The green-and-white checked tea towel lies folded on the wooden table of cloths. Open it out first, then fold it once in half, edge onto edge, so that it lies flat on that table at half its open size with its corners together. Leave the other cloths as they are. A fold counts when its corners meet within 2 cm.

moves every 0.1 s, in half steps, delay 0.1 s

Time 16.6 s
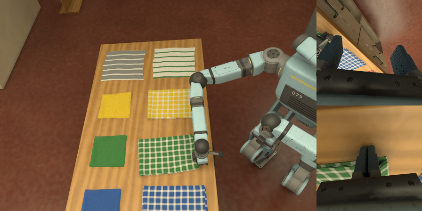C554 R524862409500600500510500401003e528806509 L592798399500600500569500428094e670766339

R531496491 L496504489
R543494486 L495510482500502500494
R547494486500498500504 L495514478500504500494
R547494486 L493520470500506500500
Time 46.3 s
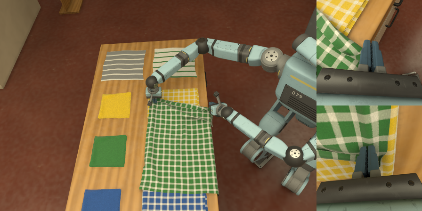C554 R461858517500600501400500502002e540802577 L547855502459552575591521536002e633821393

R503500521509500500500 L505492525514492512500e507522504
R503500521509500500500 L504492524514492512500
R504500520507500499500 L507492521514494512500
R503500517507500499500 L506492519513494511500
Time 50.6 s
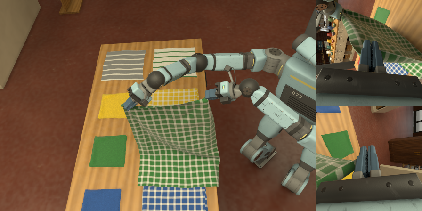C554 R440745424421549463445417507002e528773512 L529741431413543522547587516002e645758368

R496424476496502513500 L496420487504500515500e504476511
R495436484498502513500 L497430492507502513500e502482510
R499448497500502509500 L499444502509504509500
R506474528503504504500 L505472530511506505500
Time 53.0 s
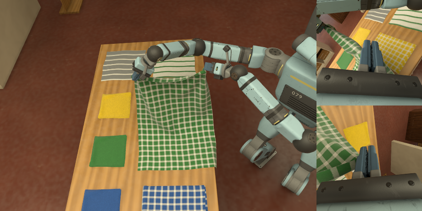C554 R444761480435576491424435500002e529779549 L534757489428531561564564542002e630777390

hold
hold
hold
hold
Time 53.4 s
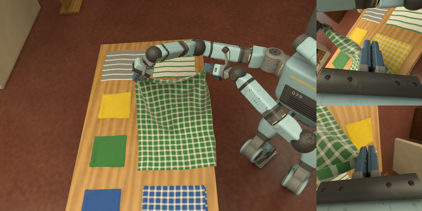C554 R445763482438578492422438500002e529780550 L534760491429532563565563542002e630779391

hold
hold
hold
hold
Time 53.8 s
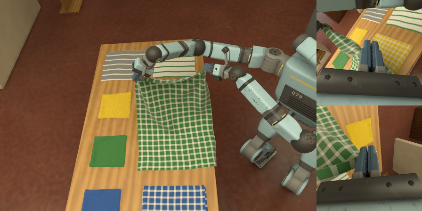C554 R445763482438578492422438500002e529780550 L534760491429532563565563542002e630779391

hold
hold
hold
R499486479498498504500 L501486480496496503500
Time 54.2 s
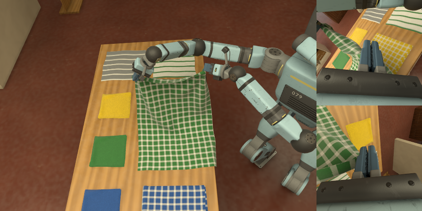C554 R445763482438578492422438500002e529780550 L534760490429532563565563542002e630779391

R499470462495498511500 L499472462490494506500e511468479
R501458445493496514500 L498460445485492508500e515458474
R501452440491494518500 L497456438483490507500e519458471
R500450437490494520500 L498452436482490509500e521456470
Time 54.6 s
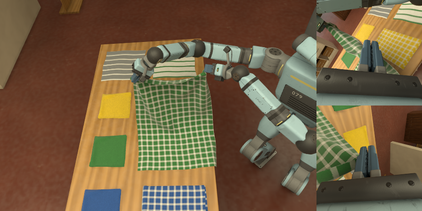C554 R444756472432572487427432501002e528778545 L534753481424533556560569540002e632773387

R498448436490492520500 L495452433481490511500
R498446432489492521500 L496450431480488508500
R499446430487492522500 L497450429480488508500
R501446431487492522500e500482464 L498448428480490508500
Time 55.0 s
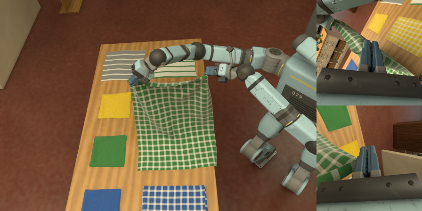C554 R444745458423560478438421503002e527775536 L533742466418535544552578534002e636764380

R501446431487492522500 L499448426480490508500
R502446429484492523500 L498448423479488505500e525458481
R500448428484490523500 L497448425479488505500e526456484
R500450433482490522500 L497452429482490505500e525464486
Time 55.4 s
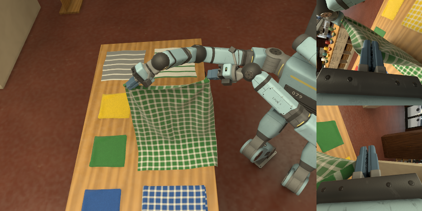C554 R444733442416543467452413509002e527771527 L533731449413537532545586525002e642755375

R503452436482490522500 L499454430482492505500e522470487
R501454440482490522500 L498456432482492505500e521472488
R500456442483490521500 L498458436485490504500
R501460445483492521500 L499460439486490502500
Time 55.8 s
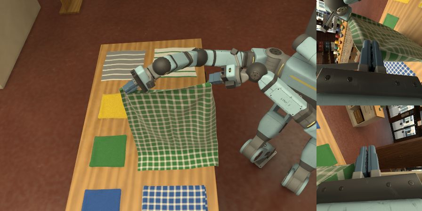C554 R444722428413524456466408518002e528769518 L532720434410537521541590516002e647748372

R501460445483492521500 L498460441485492504500
R501458445483492521500 L498460441485492504500
R500458446486492520500 L501460440485490504500
R501460449488494521500 L501460445485490504500
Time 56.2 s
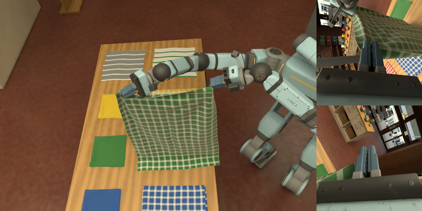C554 R444713415414505449478406528002e529768509 L532712421408537510538592508002e650743372

R502460452488496521500 L499460448483492503500
R501462453488496519500e515482456 L500462451486492502500
R498464454488496519500e518478455 L500464455487490503500
R499466457489496517500 L501466458487490503500
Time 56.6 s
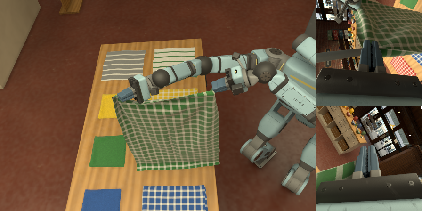C554 R444704404417488446490407536002e532765498 L531703409407536500536593500002e652739372

R499468462492496516500 L501470462487492503500
R501470467493498514500 L499472466487494503500
R501476471492498512500 L499478470490494502500e507482508
R500488482 L501488485495496502500
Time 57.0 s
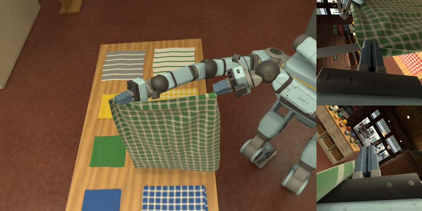C554 R444697396420475445500409541002e537761488 L531697401406534492535594493002e654735375

R500496496 L502494496
hold
hold
hold
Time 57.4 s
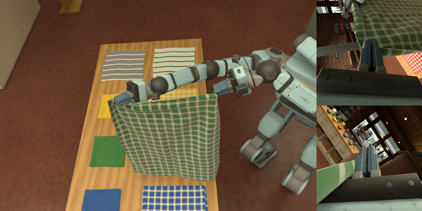C554 R444696395421473445501410543002e539759484 L531696399406533491534594492002e654733375

hold
hold
hold
hold
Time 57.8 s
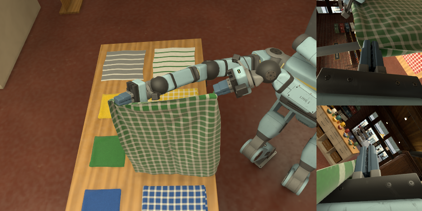C554 R444696394421473445501410543002e539759484 L531696399406533491534594492002e654733375

R500500500
hold
hold
hold
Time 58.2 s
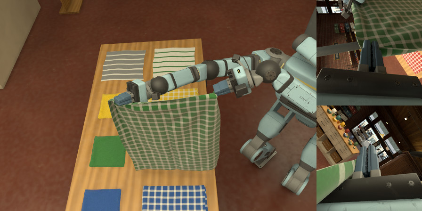C554 R445696394421473445501410543002e538760485 L531696399406533491534594492002e654733375

hold
hold
hold
hold
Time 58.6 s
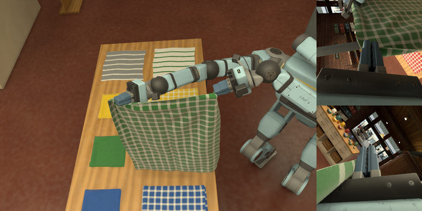C554 R445696394421473445501410543002e538760485 L531696399406533491534594492002e654733375

hold
hold
hold
hold
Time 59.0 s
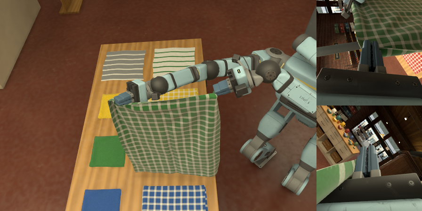C554 R444696395421473445501410543002e538760485 L531696399406533491534594492002e654733375

hold
hold
hold
hold
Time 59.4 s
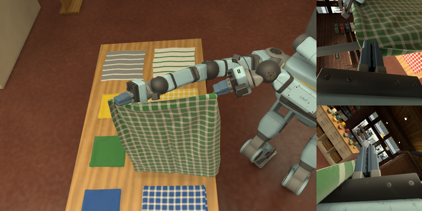C554 R445696395421473445501410543002e538760485 L531696399406533491534594492002e654733375

hold
hold
hold
hold
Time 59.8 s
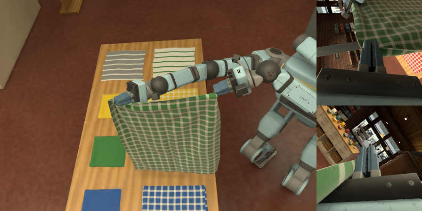C554 R445696395421473445501410543002e538760485 L531696399406533491534594492002e654733375

hold
hold
hold
hold
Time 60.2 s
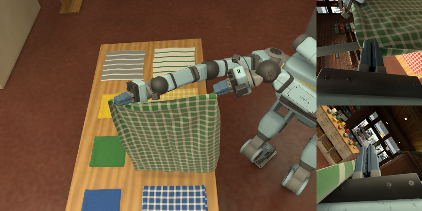C554 R445696395421473445501410543002e538760485 L531696399406533491534594492002e654733375

hold
hold
hold
hold
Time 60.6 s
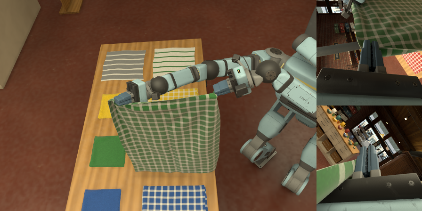C554 R445696395421473445501410543002e538760485 L531696399406533491534594492002e654733375

hold
hold
hold
hold
